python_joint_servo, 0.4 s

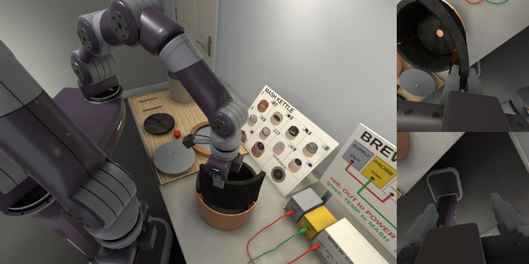R joints 20 3 20 124 0 33 -20, 323 -284 362, 0 0 -100, 0 -100 0, 94. L joints -32 42 14 72 0 51 11, 480 -69 312, 0 0 -100, -34 -94 0, 15. Torso joints 928. Base. Camera 453 -404 819, -7 71 -70, 99 10 0
right.servo_j([0.343, 0.045, 0.348, 2.168, -0.001, 0.581, -0.342])
right.gripper.move(0.094)
left.servo_j([-0.550, 0.733, 0.251, 1.262, -0.001, 0.894, 0.200])
left.gripper.move(0.015)
torso.move(0.928)
base.move(0.000, 0.000, 0.000)

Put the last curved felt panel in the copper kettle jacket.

left.servo_j([-0.550, 0.779, 0.274, 1.250, -0.002, 0.837, 0.192])
left.gripper.move(0.009)
